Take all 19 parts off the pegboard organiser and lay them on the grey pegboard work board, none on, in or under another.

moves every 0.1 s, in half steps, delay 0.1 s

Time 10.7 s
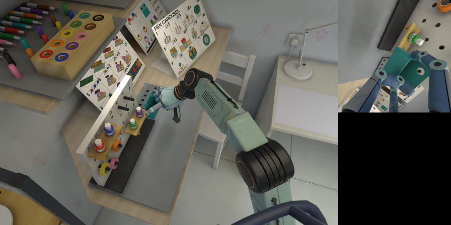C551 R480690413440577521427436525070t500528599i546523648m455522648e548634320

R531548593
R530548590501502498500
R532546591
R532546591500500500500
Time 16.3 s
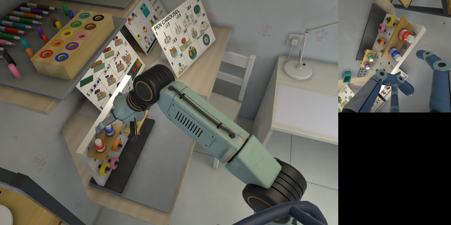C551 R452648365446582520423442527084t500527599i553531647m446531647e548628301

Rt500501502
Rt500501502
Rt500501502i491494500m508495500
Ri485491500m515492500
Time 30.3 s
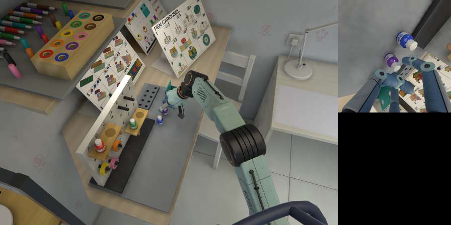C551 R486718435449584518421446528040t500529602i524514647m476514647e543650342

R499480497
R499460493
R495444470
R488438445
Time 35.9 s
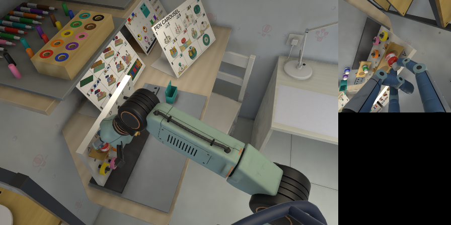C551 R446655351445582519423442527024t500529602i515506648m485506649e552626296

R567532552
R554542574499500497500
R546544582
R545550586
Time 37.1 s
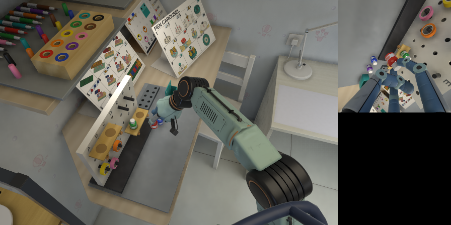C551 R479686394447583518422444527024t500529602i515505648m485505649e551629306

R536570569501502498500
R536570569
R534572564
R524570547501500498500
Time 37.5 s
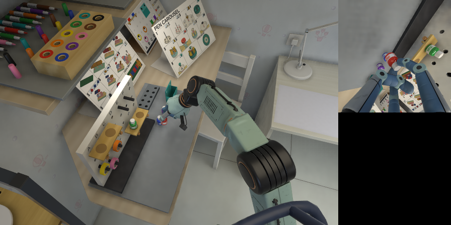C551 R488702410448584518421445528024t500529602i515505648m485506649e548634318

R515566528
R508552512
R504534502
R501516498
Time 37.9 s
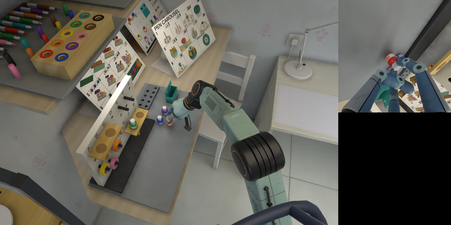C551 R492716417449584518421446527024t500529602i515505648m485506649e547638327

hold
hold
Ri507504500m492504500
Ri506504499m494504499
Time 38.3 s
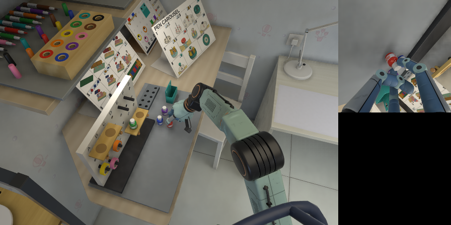C551 R492718417449584518421446527024t500529602i515505648m485506649e547638327

Ri506504499m494504499
Ri507504500m492505500
Ri506505500m495504500
Ri504504500m497504499
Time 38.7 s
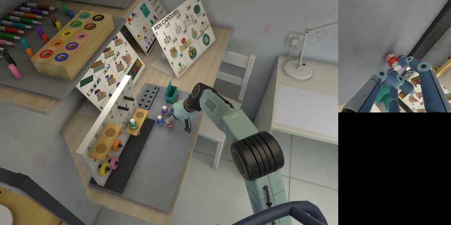C551 R492718417449584518421446527034t500529602i521509647m478510648e547638327

hold
Ri500502499
hold
hold
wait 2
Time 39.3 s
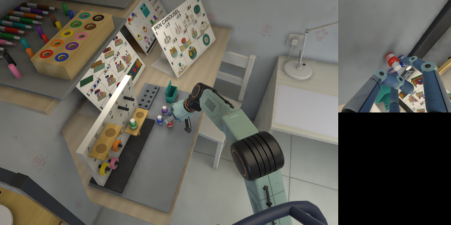C551 R492718417449584518421446527040t500529602i524514647m475514647e547638327

R498482499
R494464498
R478448485
R460440471501500503500
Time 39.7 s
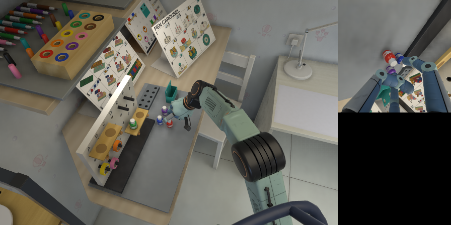C551 R491713416449584518421446528041t500529602i524514647m475514647e547637326

R445438460
R438440457501500503500
R436442456
R438444457499500502500
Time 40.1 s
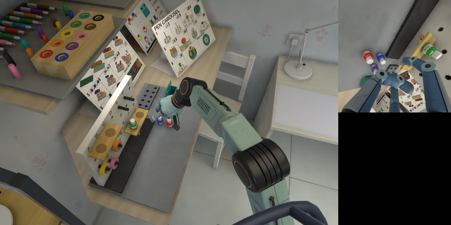C551 R478699408448583519422444527041t500529602i524514647m475514647e546634319

R440444458500500504500
R445450460
R457462469
R470472479499498502500
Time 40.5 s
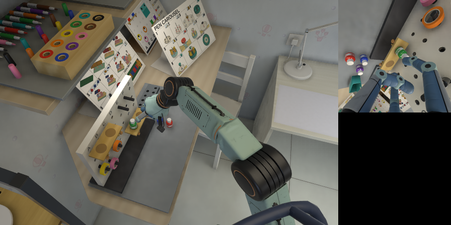C551 R465688399446582520423443527041t500529602i524514647m475514647e545633314

R485486489
hold
hold
R492512503
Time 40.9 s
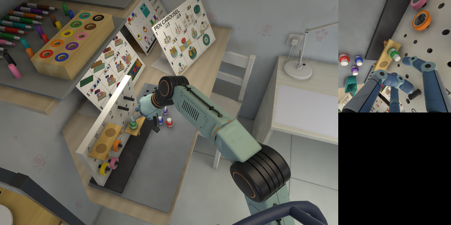C551 R463685397446582519423443527041t500529602i524514647m475514647e544633313

R484524506
R480530507
R480532507
R481530505
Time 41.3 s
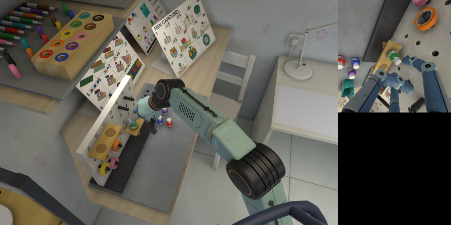C551 R459690398446582519423443527041t500529602i524514647m475514647e542634315

R485526505
R492514503
R497504501
hold
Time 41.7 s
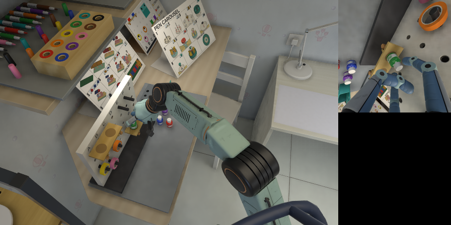C551 R457695399446582519423442527041t500529602i524514647m475514647e540636317

hold
Ri494496501m506497501
hold
Ri494496501m507497501
Ri493496500m508496499
Ri492495499m509495498
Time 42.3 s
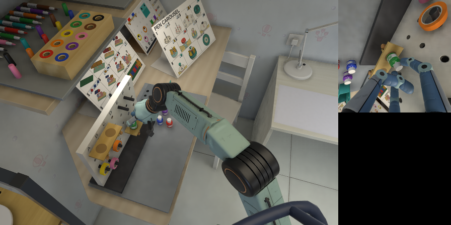C551 R457695399446582519423442527033t500529602i519511648m480511648e540636317

Ri491495498m509495498
Ri490495497m509495497
Ri489496497m510496497
Rm511496497
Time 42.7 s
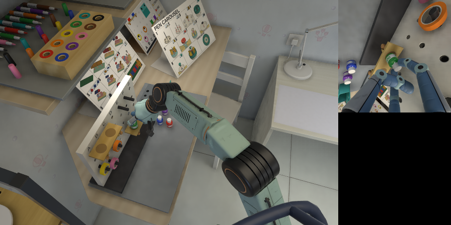C551 R457695399445582519423442527025t500529602i516507648m485507648e540636317

Rm511497497
hold
hold
R507490499
R519480495
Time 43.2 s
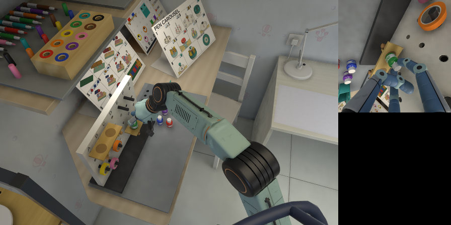C551 R457694399445582519423442527025t500529602i515506649m485506649e540636317

R550482495
R575492501
R590496522501500498500
R592498545
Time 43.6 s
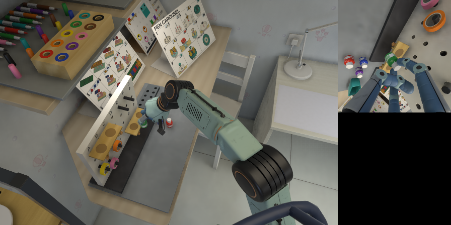C551 R469691399445582519423442527024t500529602i515505649m485506649e545632313

R588508560499500497500
R580518568497500497500
R563536574
R550552579500500496500
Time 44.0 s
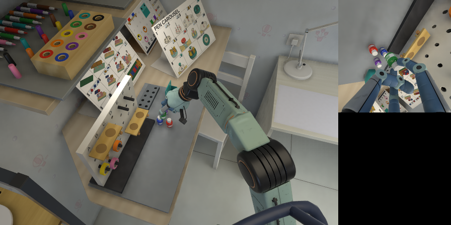C551 R488694412447583518422444527024t500529602i515505649m485506649e549633317

R534564579
R524568573501502498500
R515572554501502498500
R509566532
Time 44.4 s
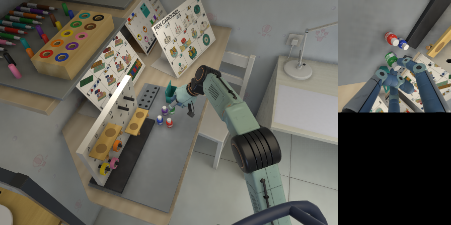C551 R495708428448584518421446528024t500529602i515505649m485506649e548641333

R503552514
R501534503
R501518498
hold
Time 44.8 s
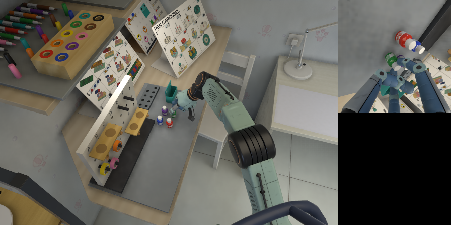C551 R496718431449584518421446527024t500529602i515505649m485506649e547645338

hold
hold
Ri508504500m492504500
Ri506504499m494504499
Ri506504499m494504499
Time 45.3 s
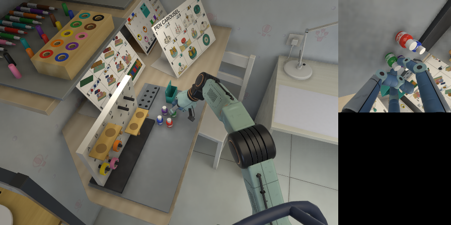C551 R496718431449584518421446527027t500529602i517507648m483507649e547645338

Ri506504499m494504499
Ri506506499m494505499
Ri507506499m494506499
Ri507506500m493506500
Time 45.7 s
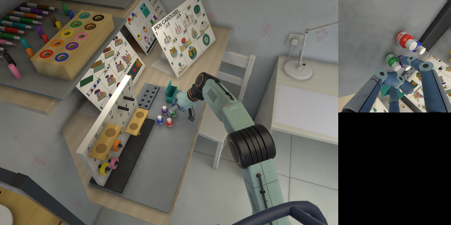C551 R496718431449584518421446528039t500529602i524512647m476512647e547645338

Ri509506500m492506500
Ri508506500m491506500
hold
hold
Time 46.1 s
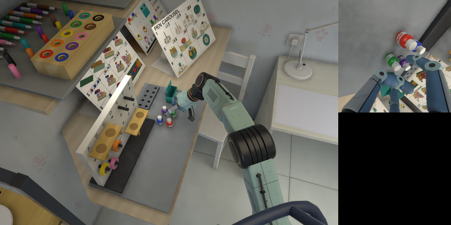C551 R496718431449584518421446528054t500529602i533519647m467519647e547645338

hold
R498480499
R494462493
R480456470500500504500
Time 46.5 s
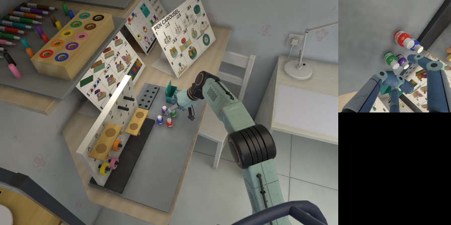C551 R496715431449584518421446528057t500529602i535521647m465520647e547645337

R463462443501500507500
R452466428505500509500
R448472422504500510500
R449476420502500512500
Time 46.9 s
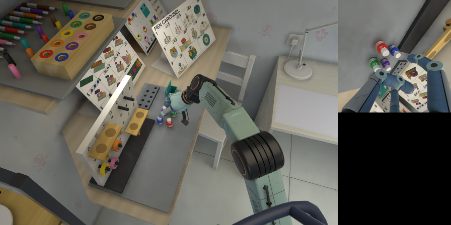C551 R487707418444580521424440526057t500529602i535521647m465521647e547638327

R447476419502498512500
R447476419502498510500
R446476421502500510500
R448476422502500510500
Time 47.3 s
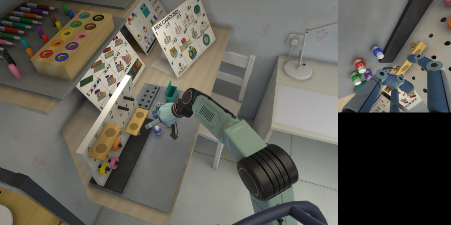C551 R474702401438575522429434525057t500529602i535521647m465521647e548632313

R447476419502500510500
R447474419504498512500
R446476421504498512500
R445478423502500510500
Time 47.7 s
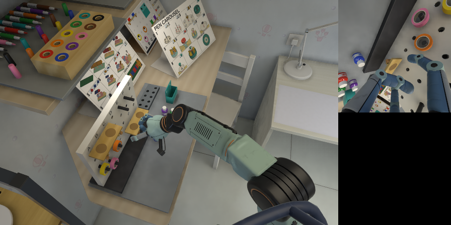C551 R462696383432569524435427522057t500529602i535521647m465521647e551628302

R444484427502500510500
R445504455
R449524487500498504500
R457528504
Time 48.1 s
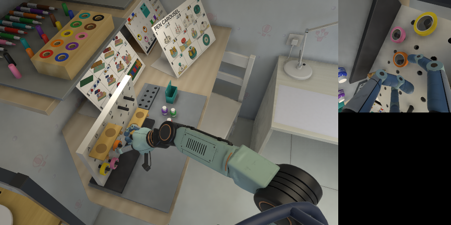C551 R449695371428565526439424521057t500529602i535521647m465521647e553626297

R472522506
R488512504
hold
hold
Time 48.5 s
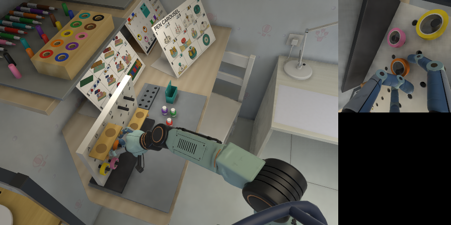C551 R444699372427564525440423521057t500529602i535521647m465521647e548628301

hold
Ri493496501m508495501
Ri494496502m506496502
Ri494496502m507496502
Ri492495501m508495500
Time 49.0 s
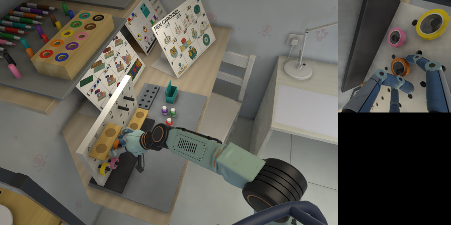C551 R444699373427564525440423521051t500529602i532518648m469518648e548628301

Ri491495499m510495499
Ri490495499m510494499
Ri488495498m511495498
Rm511495498
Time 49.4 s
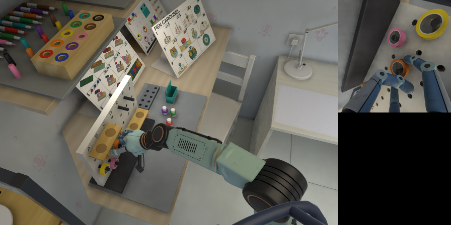C551 R444699373427564525440423521045t500529602i528515649m473514649e548628301

Rm511497497
hold
hold
R500496500
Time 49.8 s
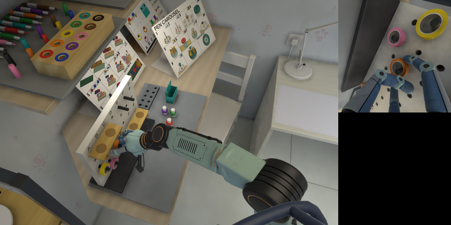C551 R444699372427564525440423521044t500529602i528515650m474513650e548628301

R503490499
R520490493
R540496486
R560500480498500495500
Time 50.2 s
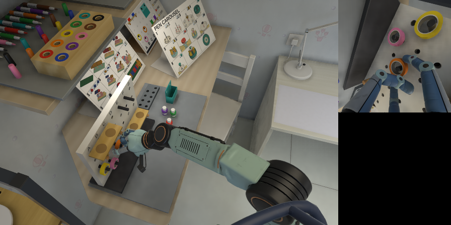C551 R447698371427564525440423521043t500529602i528513650m474513650e550628300

R570504473496500490500
R550510473493500480500
R524514478491500470500
R511516483489500465500
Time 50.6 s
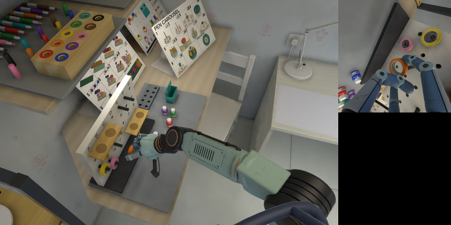C551 R459699365434572523432431523043t500529602i528513650m474512650e557625293

R511518485487500464500
R514516482489500465500
R517516481489500463500
R522516479489500465500
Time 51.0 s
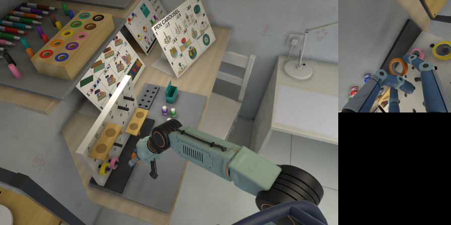C551 R463703361456588515416453529043t500529602i528513650m474512650e554626296

R526518478489500465500
R531516476489500465500
R535518473489500465500
R540516471489498465500
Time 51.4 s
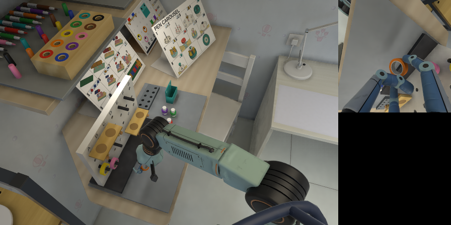C551 R470707356481598507408480533043t500529602i528513650m474512650e549628299

R545518471489498465500
R547518470489500465500
R549518471489500465500
R549524471488500467500
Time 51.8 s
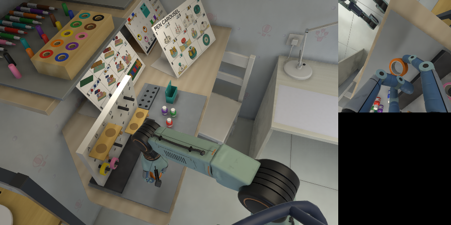C551 R481711349507600499406507533043t500529602i528513650m474512650e546629301

R543528475488500471500
R527534483492500482500
R509538493497500492500
R501534498
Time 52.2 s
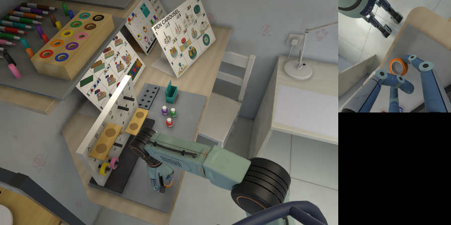C551 R489718344524597492409525532043t500529602i528513650m474512650e542631303

R500528500
R500516500
hold
R500500500
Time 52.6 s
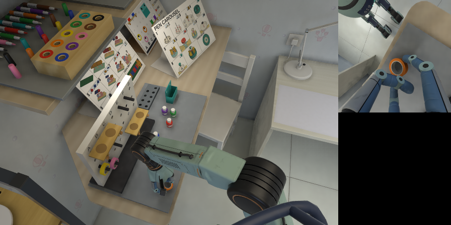C551 R489723344524597492409525532043t500529602i528513650m474512650e541632304

hold
Ri508505500m491505500
Ri510506500m490506500
Ri510506500m490506500
Ri507505499m492505499
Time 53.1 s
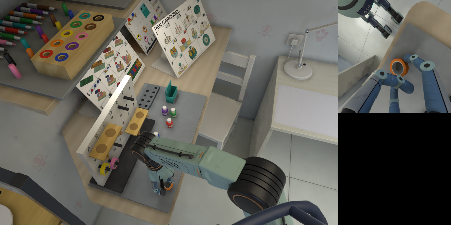C551 R489723344524597492409525532050t500529602i532516650m469515650e541632304

Ri501502498m498503498
Ri499502498
Ri498501498m502501498
Ri499501498
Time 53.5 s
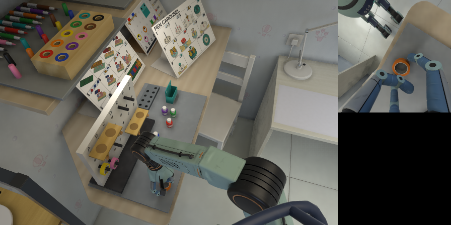C551 R489723344524597492409525532058t500529602i536520648m464520648e541631304

hold
hold
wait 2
R497480501
R491458501501500503500
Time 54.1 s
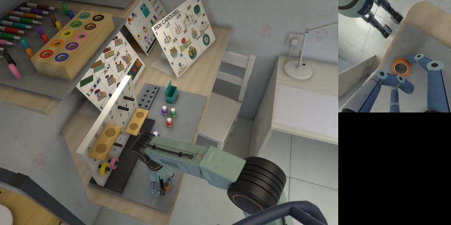C551 R489722344524597492409525532058t500529602i536521647m465520647e541631304

R469452502505500515500
R444456505508500527500
R430462508510500532500
R426468506511500535500
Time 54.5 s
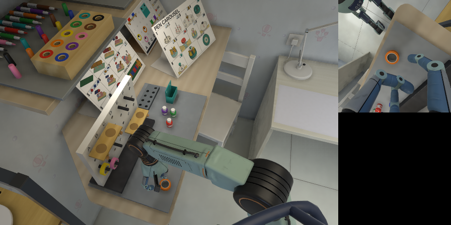C551 R479712346510599497406511533058t500529602i536521647m465520647e543630302

R429470505511500535500
R433470505513500538500
R440470503513500538500
R445470501511500537500
